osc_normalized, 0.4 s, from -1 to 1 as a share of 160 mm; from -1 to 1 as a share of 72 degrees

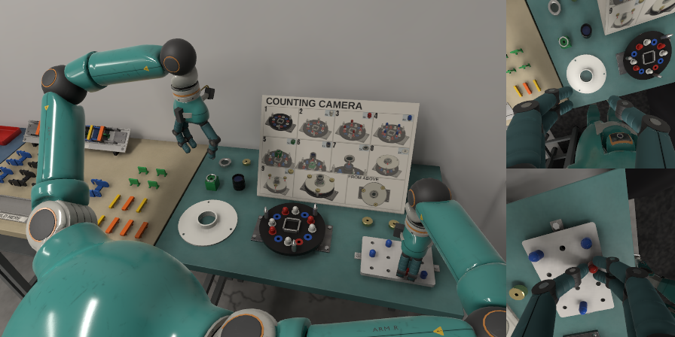R 508 -364 33, 0 -1 -100, -99 -14 0, 5, tips 0 -11 145, 12 11 146, -12 11 146. L 416 141 261, 0 0 -100, 0 -100 0, 52, tips 0 35 146, 12 -34 147, -12 -34 147. Base. Camera -59 -406 789, 59 48 -65, 57 -82 -9

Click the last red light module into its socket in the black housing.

[-0.036, 0.147, 0.183, 0.001, 0.000, 0.070, 1.00, 0.000, 0.000, 0.000, 0.000, 0.000, 0.000, 0.000, 0.000, 0.000, 0.000, 0.000, 0.000, 0.000, 0.000, 0.000, 0.18, 0.000, 0.000, 0.000, 0.000, 0.000, 0.000, 0.000, 0.000, 0.000, 0.000, 0.000, 0.000]
